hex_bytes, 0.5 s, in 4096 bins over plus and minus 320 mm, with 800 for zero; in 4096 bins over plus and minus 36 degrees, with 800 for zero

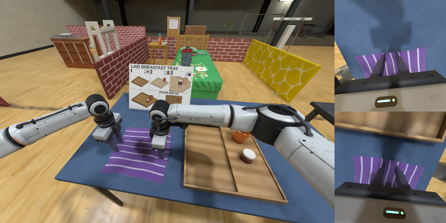R -23 499 274, 0 100 0, -15 0 -99, 37. L -245 499 311, 0 100 0, 16 0 99, 37. Base. Camera 513, 0 66 75, 100 0 0

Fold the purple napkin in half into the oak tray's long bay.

8008007FD7FE80680ADE28007FE803803802801DC0800800800
